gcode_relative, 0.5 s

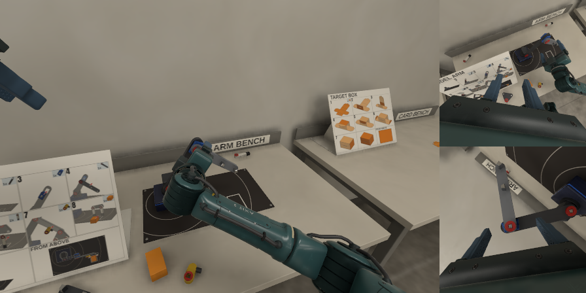R 598 63 224, 96 -2 -29, -24 54 -81, 96. L 410 289 462, 57 -5 -82, -27 -95 -14, 43. Base. Head 0 30. Camera 119 0 545, 87 0 -50, 0 -100 0

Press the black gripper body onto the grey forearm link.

M100 (base) -3.3 49.7 -3.0
